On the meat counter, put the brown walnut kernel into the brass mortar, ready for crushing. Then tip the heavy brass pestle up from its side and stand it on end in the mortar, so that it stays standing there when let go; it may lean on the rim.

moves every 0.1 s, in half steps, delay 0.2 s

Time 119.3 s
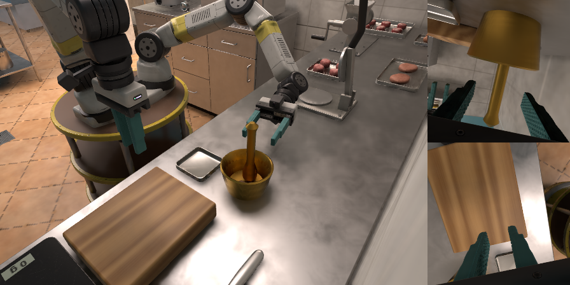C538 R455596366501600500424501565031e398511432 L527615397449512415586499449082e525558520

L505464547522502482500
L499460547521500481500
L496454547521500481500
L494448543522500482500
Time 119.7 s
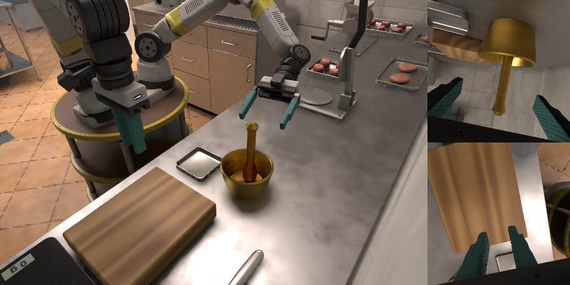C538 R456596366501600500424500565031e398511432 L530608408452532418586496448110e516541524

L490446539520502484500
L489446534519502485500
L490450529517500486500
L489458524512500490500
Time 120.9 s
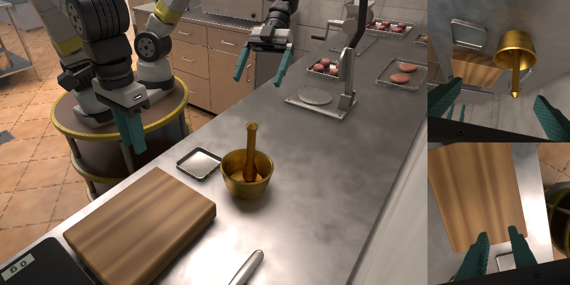C538 R456596366501600500424501565031e398511432 L527588423462561431584491446110e493517528

hold
hold
hold
hold
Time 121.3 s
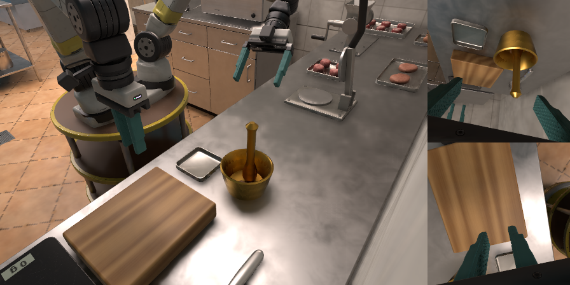C538 R455596366501600500424501565031e398511432 L527588423462561431584491446110e493517528

hold
hold
hold
hold
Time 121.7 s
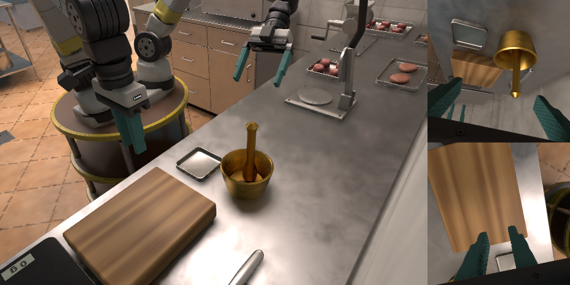C538 R455596366501600500424501565031e398511432 L527588423462561431584491446110e493517528

done
